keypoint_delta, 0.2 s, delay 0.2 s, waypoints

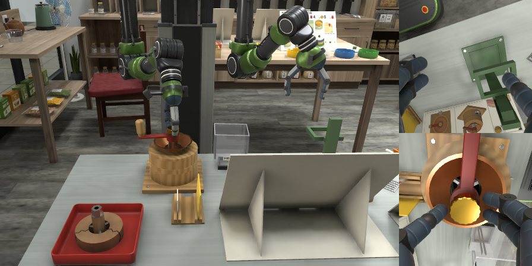R -75 438 958, 1 100 0, -21 0 98, 42, tips 0 -31 145, 12 29 147, -12 29 146. L 356 357 1078, -1 100 0, 94 1 -35, 92, tips 0 55 146, 12 -54 147, -12 -54 147. Base. Camera 1356, 1 43 90, 100 -1 0

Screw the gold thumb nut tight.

R500500500499499504501499496t500502500i500498500m500498500 L499500500496499502505499499t500499500i500500500m500500500 B500500500
